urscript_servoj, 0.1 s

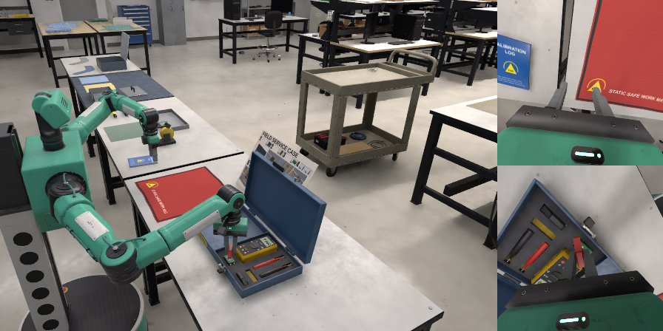R joints 83 74 -71 89 -92 102 -46, 557 -558 87, 0 1 -100, -87 49 1, 15. L joints 110 51 -96 124 -74 91 77, 457 199 120, 0 0 -100, 7 -100 0, 50. Torso joints 507. Base. Camera 175 -1498 942, 38 80 -46, 91 -42 2
servoj([1.4483, 1.2899, -1.2331, 1.5525, -1.6033, 1.7882, -0.8022]) # right
rq_move(220) # right
servoj([1.9211, 0.8841, -1.6749, 2.1582, -1.2962, 1.5872, 1.3383]) # left
rq_move(139) # left
set_torso([0.507])
set_base([0.000, 0.000, 0.0000])

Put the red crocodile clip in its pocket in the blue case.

servoj([1.4499, 1.2736, -1.2333, 1.4824, -1.6287, 1.7848, -1.0125]) # right
rq_move(226) # right
